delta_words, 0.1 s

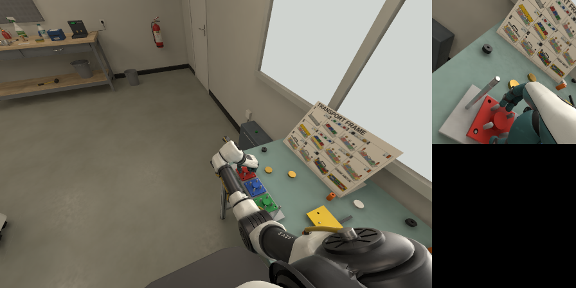R 155 694 502, 0 100 0, 94 0 33, 51, tips 15 14 124, 23 80 125, 6 80 126, -10 40 65, -22 39 59. Base. Head -22 45. Camera 1558, 0 71 71, 100 0 0

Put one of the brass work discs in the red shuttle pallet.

R right 26 up 22 away 5 tipaway 0 close 1t500500500i500500500m500500500r500500501l500500500 B500500500
